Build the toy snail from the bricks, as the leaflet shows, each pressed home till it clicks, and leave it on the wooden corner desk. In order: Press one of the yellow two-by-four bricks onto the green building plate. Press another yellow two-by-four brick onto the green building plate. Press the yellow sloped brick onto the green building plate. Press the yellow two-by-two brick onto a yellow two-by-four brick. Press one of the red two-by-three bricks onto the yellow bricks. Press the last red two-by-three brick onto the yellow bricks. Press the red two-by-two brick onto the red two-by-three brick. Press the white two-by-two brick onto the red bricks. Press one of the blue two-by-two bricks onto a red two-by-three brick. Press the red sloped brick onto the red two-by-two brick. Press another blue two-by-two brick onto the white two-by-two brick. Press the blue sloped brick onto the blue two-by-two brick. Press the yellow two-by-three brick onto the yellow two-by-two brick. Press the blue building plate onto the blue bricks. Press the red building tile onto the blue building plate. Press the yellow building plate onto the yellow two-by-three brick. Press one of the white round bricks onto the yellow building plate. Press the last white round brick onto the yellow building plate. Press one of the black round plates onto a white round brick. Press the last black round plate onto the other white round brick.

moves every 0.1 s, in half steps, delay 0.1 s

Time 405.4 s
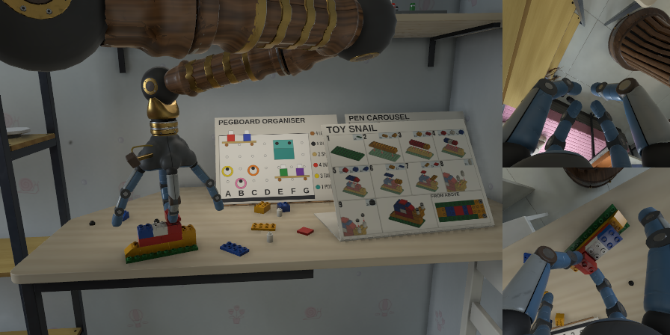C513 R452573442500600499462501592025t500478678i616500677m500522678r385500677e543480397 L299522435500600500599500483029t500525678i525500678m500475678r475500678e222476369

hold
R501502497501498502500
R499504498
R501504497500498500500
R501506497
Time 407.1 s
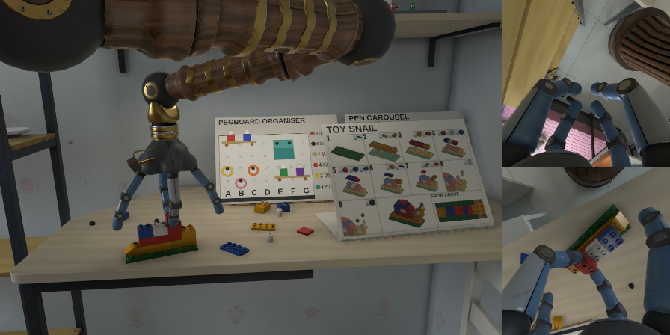C513 R452575442500600499460500592028t500476678i616500677m499524678r385500677e543482397 L299522435500600500599500483029t500525678i525500678m500475678r475500678e222476369

R502480499t500494500i505500497m500506500r494500497
R506468504t500492501i516500491m500507501r484500491e503478496
R529472521500502500500i517500490m501506501r480500488e506474490
R552480545500504500500t500497501i516500490m501503501r480500487
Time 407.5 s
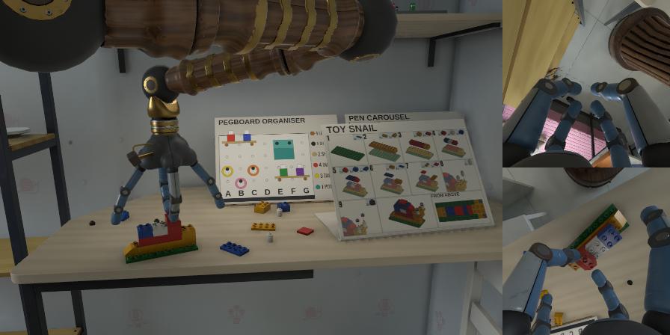C513 R452571443500600500460500592039t500471677i622500674m499530678r378500674e544480397 L299522435500600500599500483029t500525678i525500678m500475678r475500678e222476369

R569490559500506500500t500499501i513500491r485500489
R578496564500506500500t500499501i510500493r491500494
R579494567502506499500i508500494m500501500r494500496
R577496566502506499500i505500496e506496490
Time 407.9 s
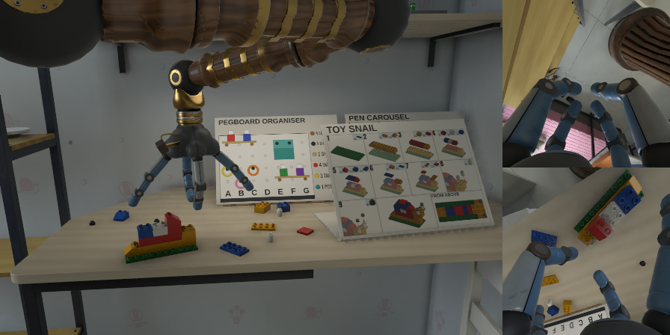C513 R466568455500600499464501593046t500467679i641500662m500533679r357500660e547478392 L299522435500600500599500483029t500525678i525500678m500475678r475500678e222475369

R573498564502506499500e503500496
R573500564502506499500i501500499r499500499e497502504
R575502567502506499500e494504510
R578504568502506499500e493514513
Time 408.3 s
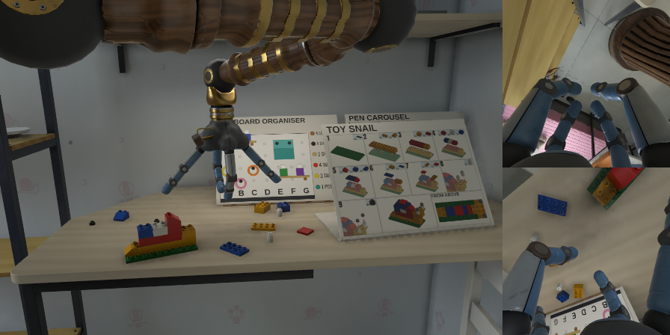C513 R483568470500600499468501595047t500467679i645500658m500533678r356500660e548477391 L299521435500600500599500483029t500525678i525500678m500475678r475500678e222475369

R579502570502506499500e490512516
R578506568504508498500e485510523
R576508564504506498500e485516523
R575510563502506499500e482518527
